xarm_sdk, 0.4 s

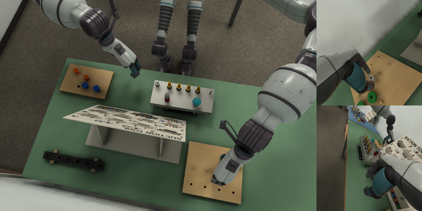R 576 -148 899, 0 0 -100, 53 85 0, 32, tips 21 32 153, 34 84 155, 9 85 154. L 944 293 857, 0 0 -100, -95 31 0, 16, tips 21 -33 153, 23 -83 155, 9 -54 93. Base. Camera 1052 104 1772, -35 -10 -93, -19 98 -3
right.set_servo_cartesian([576.0, -147.6, 899.4, -179.9, 0.0, 148.1])
right.set_gripper_position(229)
right.move_thumb(21.1, 32.0, 153.5)
right.move_index(33.6, 84.2, 154.8)
right.move_middle(9.0, 84.8, 154.0)
left.set_servo_cartesian([944.4, 293.1, 856.7, 179.9, 0.0, -107.9])
left.set_gripper_position(112)
left.move_thumb(21.1, -32.5, 153.3)
left.move_index(22.8, -83.4, 154.6)
left.move_middle(8.8, -53.8, 92.8)
base.move(0.0, 0.0, 0.0)

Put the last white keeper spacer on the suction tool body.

right.set_servo_cartesian([576.1, -147.6, 899.1, -179.9, 0.0, 148.1])
right.set_gripper_position(231)
right.move_thumb(21.3, 32.0, 153.5)
right.move_index(33.6, 84.1, 154.9)
left.set_servo_cartesian([944.6, 292.9, 844.2, 179.9, -0.1, -107.9])
left.set_gripper_position(110)
left.move_thumb(21.2, -32.6, 153.3)
left.move_index(22.7, -83.1, 154.6)
left.move_middle(8.7, -53.5, 92.8)
